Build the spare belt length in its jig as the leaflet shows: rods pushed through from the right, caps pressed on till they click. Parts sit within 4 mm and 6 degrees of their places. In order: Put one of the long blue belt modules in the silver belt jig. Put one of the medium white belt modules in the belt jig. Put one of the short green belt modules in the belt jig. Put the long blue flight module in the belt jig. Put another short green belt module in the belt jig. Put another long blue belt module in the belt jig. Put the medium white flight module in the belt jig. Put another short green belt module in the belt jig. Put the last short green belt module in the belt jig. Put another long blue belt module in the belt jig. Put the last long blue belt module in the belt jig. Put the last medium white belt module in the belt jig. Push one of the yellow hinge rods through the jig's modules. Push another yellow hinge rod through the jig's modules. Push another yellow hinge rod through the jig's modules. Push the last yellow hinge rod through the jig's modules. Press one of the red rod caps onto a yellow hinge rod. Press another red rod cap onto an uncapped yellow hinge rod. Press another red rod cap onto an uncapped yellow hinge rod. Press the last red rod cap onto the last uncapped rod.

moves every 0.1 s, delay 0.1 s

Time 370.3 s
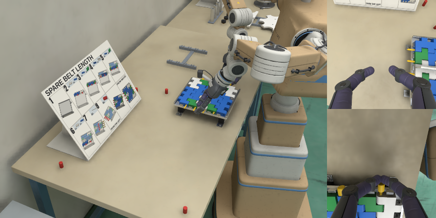C538 R572727591499600500590500457000t500492646i500504647e566635639 L529706519451586513526500597027t500522646i500478646e569626461

R500499496
R500499497
R499499498
R499498498
hold
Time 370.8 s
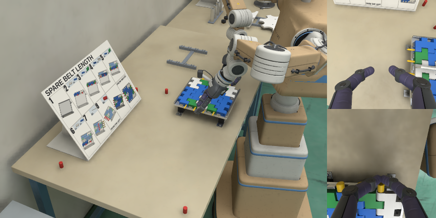C538 R571727589499600500590500457000t500492646i500504647e566635637 L529706519451586513526500597027t500522646i500478646e569626461

R500498499t500506498i500491496
R500499498t500504499i500494498
Rt500503499
hold
Rt500504498
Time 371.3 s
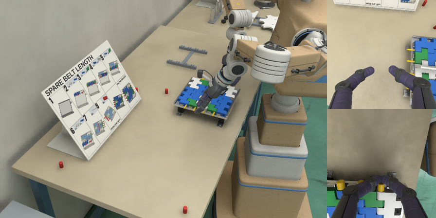C538 R571727588499600500590501457000t500492646i500505647e566635637 L529706519451586513526500597027t500522646i500478646e569626461

Rt500505498i500493497
Rt500506498i500491496 L501499499500499500500t500501500i500499501
Rt500506497i500490495 L501501491500496501500
Rt500507497i500489495 L499504481499492502500i500499500
L496505469499487503500
L494506462499484504500
L493507458498483505500
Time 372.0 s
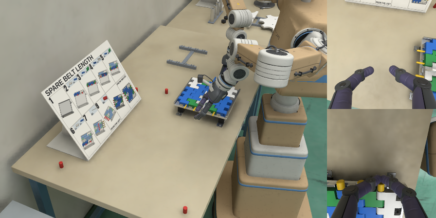C538 R571727588499600500590501457000t500492646i500504647e566635636 L528708513449585509518501598029t500523646i500477647e571628458

L493508456498483505500
L495506457498483504500
L496504459498483504500e512507490
L495504458498482504500e511507491
L493505457498482505500e511509491
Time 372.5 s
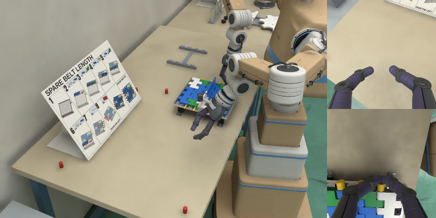C538 R571727588499600500590501457000t500492646i500504647e566635637 L524712489443581489485503599030t500523646i500477646e579635450

L493507457498482505500
L494507458498483504500
L494506459498483504500
L493506459498483504500
L494506458498483505500
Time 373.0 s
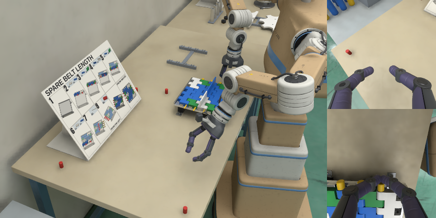C538 R571727588499600500590501457000t500492646i500504647e566635637 L520716466444577469455503589030t500523646i500477646e585640445

L495506457498483505500
L495507458498483505500
L493507459498484504500e499511500
L491510462499486504500
L491512467499490503500
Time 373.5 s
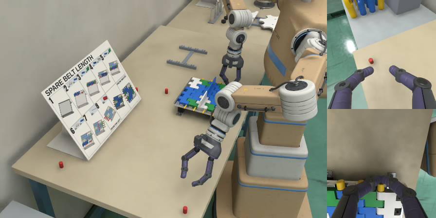C538 R571727588499600500590501457000t500492646i500504647e566635637 L516720442451572451430501571030t500523646i500477646e586644444

L491513476499494502500
L493512487
L496506495
hold
L501498501
